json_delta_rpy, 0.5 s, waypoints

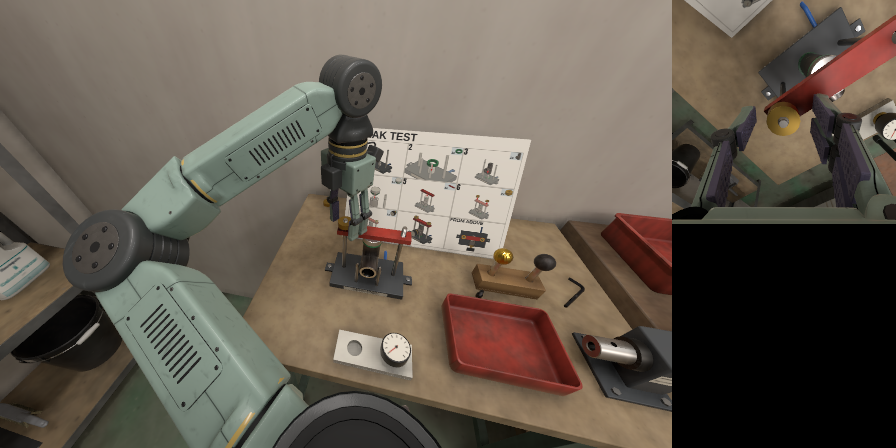R 606 70 165, 0 -1 -100, -60 -80 1, 57. Base. Head 11 41. Camera 238 17 483, 74 15 -66, 20 -98 0

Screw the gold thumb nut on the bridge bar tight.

{"arm": {"position": {"x": 0.3, "y": 0.5, "z": 0.4}, "grip": 0.00}, "base": {"forward": 0.0, "left": -0.1, "turn_left": 0.0}}
